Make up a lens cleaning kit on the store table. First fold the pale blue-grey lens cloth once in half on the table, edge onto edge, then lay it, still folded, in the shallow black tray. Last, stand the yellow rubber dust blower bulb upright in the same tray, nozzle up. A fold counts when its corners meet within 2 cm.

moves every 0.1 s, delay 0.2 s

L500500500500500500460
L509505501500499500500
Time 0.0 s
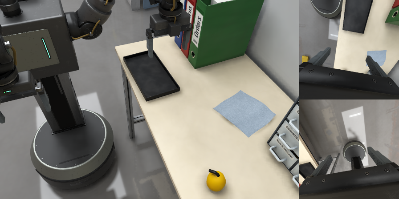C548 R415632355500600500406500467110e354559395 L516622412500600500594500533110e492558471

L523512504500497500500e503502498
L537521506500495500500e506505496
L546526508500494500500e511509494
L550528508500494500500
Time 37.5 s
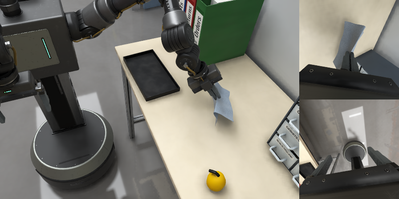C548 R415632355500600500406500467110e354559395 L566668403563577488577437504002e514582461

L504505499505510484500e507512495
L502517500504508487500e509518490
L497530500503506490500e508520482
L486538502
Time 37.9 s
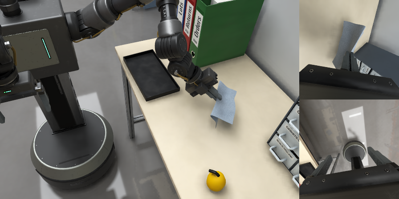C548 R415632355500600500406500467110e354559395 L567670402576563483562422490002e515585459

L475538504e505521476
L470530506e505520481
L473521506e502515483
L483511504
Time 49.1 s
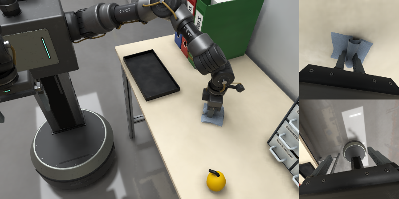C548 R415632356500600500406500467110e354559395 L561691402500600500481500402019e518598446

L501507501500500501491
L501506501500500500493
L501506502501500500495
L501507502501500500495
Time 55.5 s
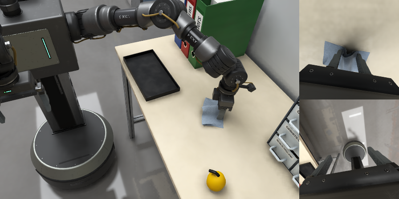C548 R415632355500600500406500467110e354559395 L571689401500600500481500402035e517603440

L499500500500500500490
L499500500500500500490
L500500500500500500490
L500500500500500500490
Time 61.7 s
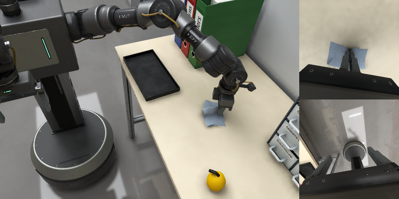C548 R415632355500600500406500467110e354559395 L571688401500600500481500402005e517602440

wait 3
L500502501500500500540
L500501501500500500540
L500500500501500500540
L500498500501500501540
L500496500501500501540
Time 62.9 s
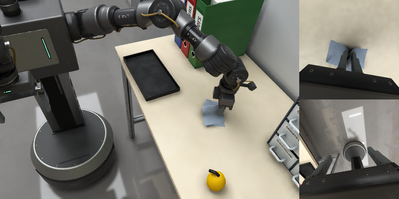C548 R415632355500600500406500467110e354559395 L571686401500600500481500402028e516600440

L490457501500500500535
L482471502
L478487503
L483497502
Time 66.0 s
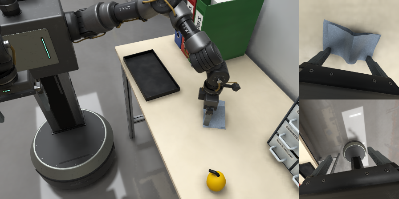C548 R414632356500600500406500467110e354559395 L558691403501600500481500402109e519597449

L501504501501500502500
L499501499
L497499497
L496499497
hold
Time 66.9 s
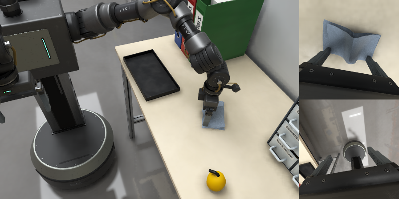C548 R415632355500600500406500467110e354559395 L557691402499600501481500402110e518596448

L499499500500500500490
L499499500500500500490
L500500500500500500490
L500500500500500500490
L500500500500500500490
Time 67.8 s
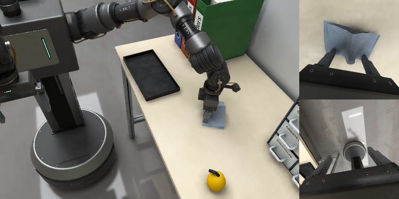C548 R415632355500600500406500467110e354559395 L558690402499600501482500402076e518596448

L500500500500500500490
L500500500500500500490
L500500501500500500490
L499500500500500500490
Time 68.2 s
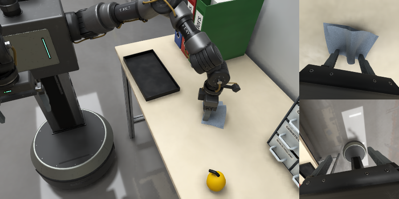C548 R415632355500600500406500467110e354559395 L558690402499600501482500402056e518596448

L500500500500500500490
L500500500500500500490
L500500500500500500490
L500500500500500500490
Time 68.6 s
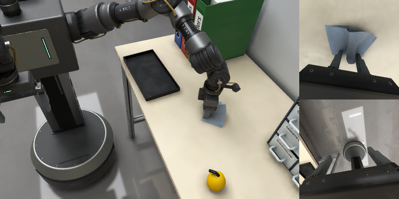C548 R415632355500600500406500467110e354559395 L557690402499600501482500402036e518596448

L500500500500500500490
L500501500500500500490
L499501500500500500490
L499501500500500500491
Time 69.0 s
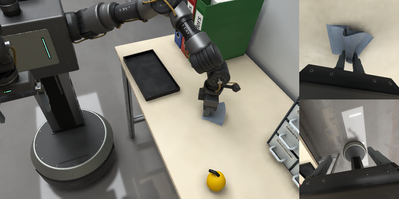C548 R415632355500600500406500467110e354559395 L558690402499600501482501402018e518596448

L500501500500500500492
L500502500500500500493
L500503500500500501494
L500504500500500501495
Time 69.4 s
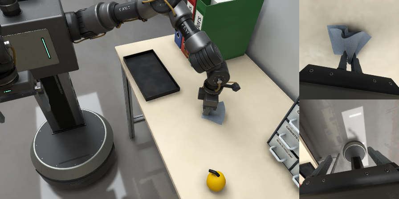C548 R415632355500600500406500467110e354559395 L557689402500600501482501402011e518596448

hold
hold
hold
hold
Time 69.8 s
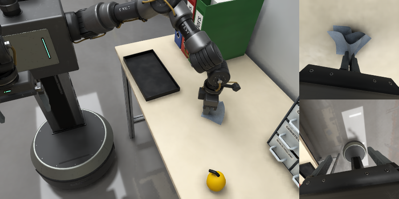C548 R415632355500600500406500467110e354559395 L557689402499600501482500402004e518596448

L500500500
hold
hold
L500502500
L500500500
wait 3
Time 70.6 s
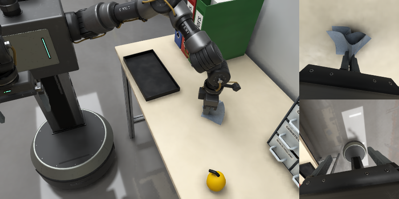C548 R415632355500600500406500467110e354559395 L557689402499600501482500402004e518596448

hold
L500501500500500500496
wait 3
L500500500500500500515
L500500500500500500504
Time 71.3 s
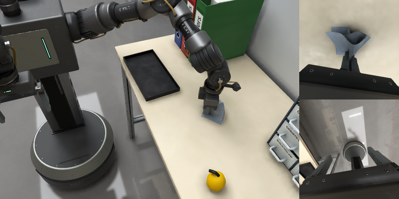C548 R415632355500600500406500467110e354559395 L557689402499600501482500402003e518596448

hold
hold
hold
L499500500500500500497
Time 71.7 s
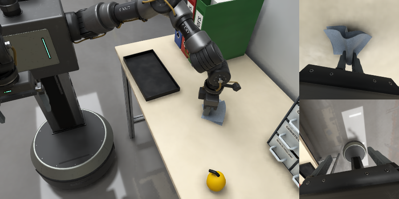C548 R415632355500600500406500467110e354559395 L557689402499600501482500402006e518596448

L500501500
hold
hold
hold
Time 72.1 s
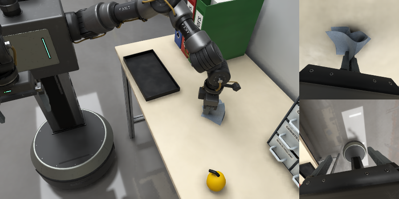C548 R415632355500600500406500467110e354559395 L557689402499600501482500402003e518596448

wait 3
L500502500500500500540
L500504501500500500540
L500504501500500500540
L500504501500500500540
L501501499500500500540
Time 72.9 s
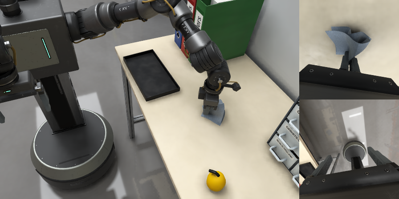C548 R415632355500600500406500467110e354559395 L557690402499600501482500402019e518596448

L500500499500500500540
L499499500500500500540
L499500500500501500538
hold
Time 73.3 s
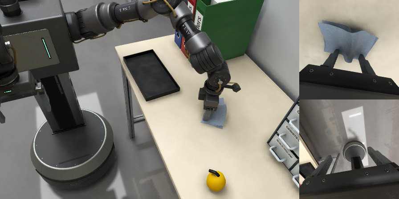C548 R415632355500600500406500467110e354559395 L557690402499600501482501402076e518596448

hold
L500499500
hold
hold
L500498500
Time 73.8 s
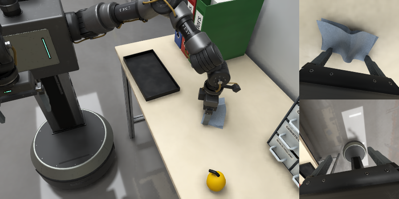C548 R415632355500600500406500467110e354559395 L557690402499600501481500402100e518596448

L500495500
L500492500
L499483500
L499471500
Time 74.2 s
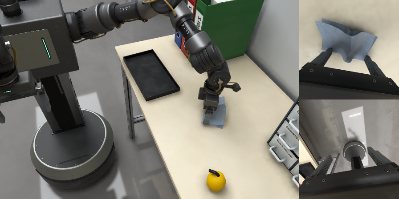C548 R415632355500600500406500467110e354559395 L558690402499600501481500402100e518596448

L499459500
L500452500
L504458500500500499500
L513471500
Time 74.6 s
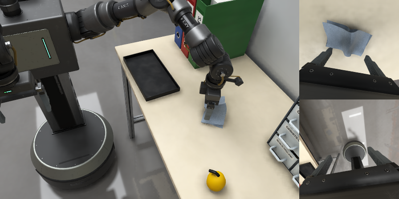C548 R415632355500600500406500467110e354559395 L557678402499600500481500402100e514588448

L515486501500500499500
L511495500
hold
hold
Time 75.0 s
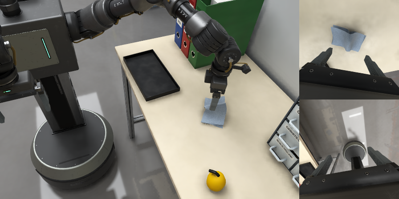C548 R415632355500600500406500467110e354559395 L561668402500600500481500402100e512586446

hold
hold
hold
L500500500500500500460
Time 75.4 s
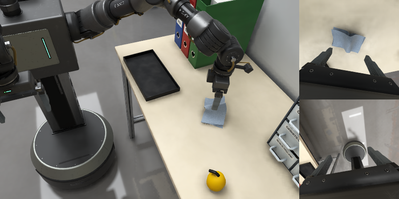C548 R415632355500600500406500467110e354559395 L562668402500600500481500402100e511586446

L500500500500500500460
L500499500500500500460
L500500500500500500460
L500500500500500500460
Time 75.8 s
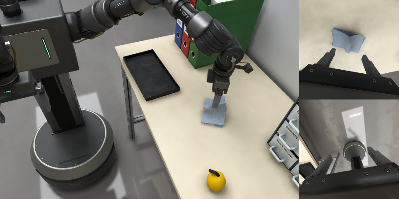C548 R415632355500600500406500467110e354559395 L562668402500600500481500402067e511586446

L500500500500500500467
hold
hold
L499503507
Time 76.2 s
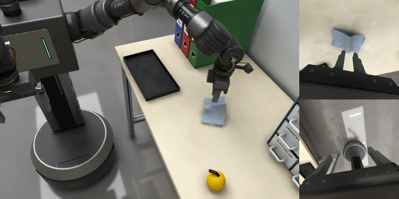C548 R415632355500600500406500467110e354559395 L562668402500600500481500402020e512586445

L498509520
L497517531
L497526536499499500500
L498534530
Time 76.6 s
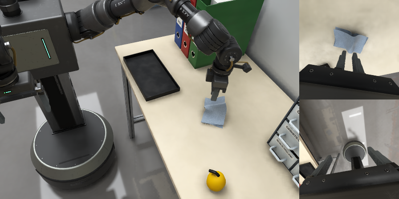C548 R415632355500600500406500467110e354559395 L561671408500600500481500402020e514586452

L499540518
L500539507
L500534501
L499523500
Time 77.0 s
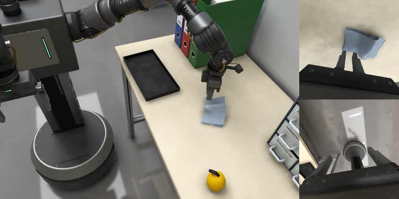C548 R415632356500600500406500467110e354559395 L561683416500600499482499402020e518589461

L499511500
hold
hold
L500500500
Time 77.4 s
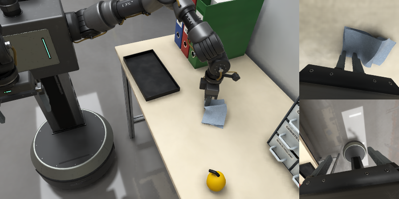C548 R415632355500600500406500467110e354559395 L561691416500600500482500402020e521595461

hold
L500503500
L500506500
L500508500
L500511500
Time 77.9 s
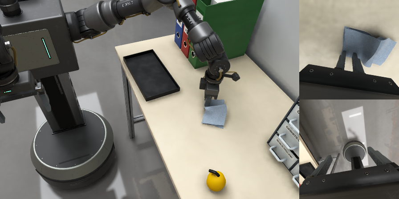C548 R415632355500600500406500467110e354559395 L561691416500600499482499402020e521595461

L500512500
L500513501
hold
hold
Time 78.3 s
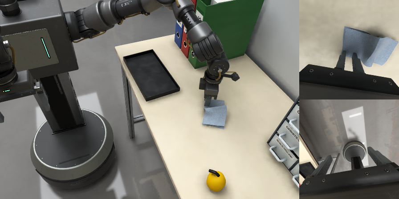C548 R414632356500600500406500467110e354559395 L561691416501600499482500402020e521595460

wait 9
L500499501
L500483501501500502500
L502465500
L501451497
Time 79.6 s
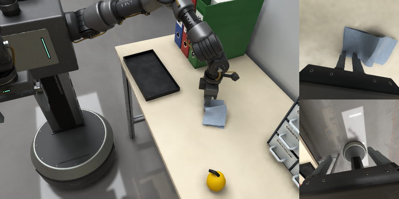C548 R415632355500600500406500467110e354559395 L561690416500600500482500402020e521594461

L501452489500500501500
L505461481
L508475475
L509485476
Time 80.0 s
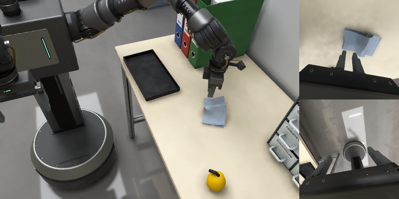C548 R414631356500600500406500467110e354559395 L562672413499600500481500402020e515586456

L505492485
L502496494
hold
hold
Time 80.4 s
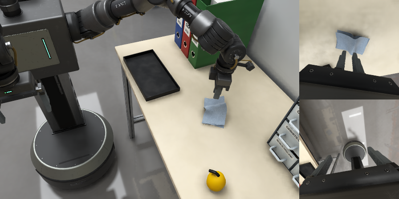C548 R415632355500600500406500467110e354559395 L564668407498600501481500402020e513587448

hold
hold
hold
L499499500
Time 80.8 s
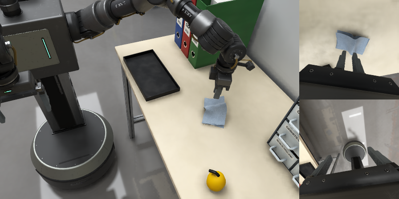C548 R415632355500600500406500467110e354559395 L564668407499600500481500402020e513587448

hold
L499500499
hold
hold
hold
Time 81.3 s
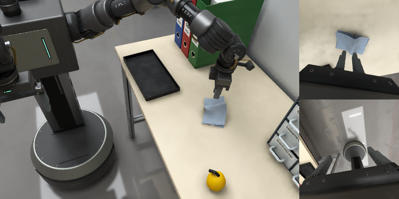C548 R415632355500600500406500467110e354559395 L564668406499600500481500402020e513587448

L500500500500500500540
L500500500500500500540
L500500500500500500540
L500500500500500500531
hold
